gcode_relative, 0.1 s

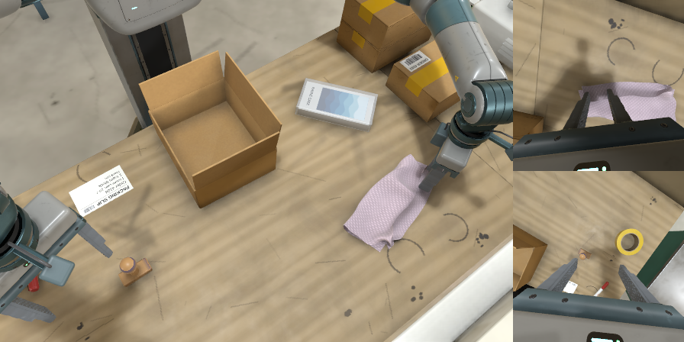R 621 -399 241, 0 1 -100, 34 -94 -1, 100. L 763 287 37, -1 0 -100, 40 -92 0, 42. Camera 884 -258 809, -40 27 -88, 57 82 -1

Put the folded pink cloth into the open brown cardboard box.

T1 G91 G1 X0.0 Y-0.1 Z0.0
T2 G91 G1 X-1.8 Y-1.1 Z-3.4
